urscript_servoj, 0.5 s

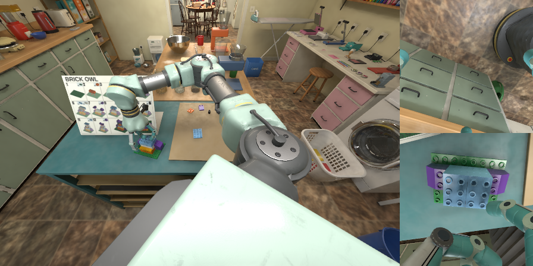R joints 88 44 -94 104 -120 98 35, 489 -201 957, -2 8 -100, -100 9 2, 59, tips 0 27 101, 31 18 146, -44 25 152. L joints 106 80 -88 117 -127 132 -100, 359 429 1095, 0 0 -100, 0 -100 0, 142, tips 0 82 147, 71 -41 147, -71 -41 147. Torso joints 406. Base. Head -54 50. Camera 71 -61 1437, 38 -52 -77, -81 -59 0
servoj([1.5369, 0.7621, -1.6383, 1.8117, -2.0866, 1.7086, 0.6157]) # right
rq_move(148) # right
set_thumb([0.000, 0.027, 0.101]) # right
set_index([0.031, 0.018, 0.146]) # right
set_middle([-0.044, 0.025, 0.152]) # right
servoj([1.8486, 1.4031, -1.5286, 2.0508, -2.2250, 2.3063, -1.7421]) # left
rq_move(0) # left
set_thumb([0.000, 0.082, 0.147]) # left
set_index([0.071, -0.041, 0.147]) # left
set_middle([-0.071, -0.041, 0.147]) # left
set_torso([0.406])
set_base([0.000, 0.000, 0.0000])
set_head([-0.9408, 0.8735])

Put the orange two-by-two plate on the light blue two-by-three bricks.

servoj([1.5945, 0.8363, -1.6360, 1.8603, -2.0697, 1.7575, 0.5939]) # right
rq_move(162) # right
set_thumb([0.000, 0.027, 0.099]) # right
set_middle([-0.033, 0.019, 0.148]) # right
servoj([1.8489, 1.4035, -1.5284, 2.0516, -2.2249, 2.3066, -1.7418]) # left
set_base([0.000, 0.000, -0.0002])
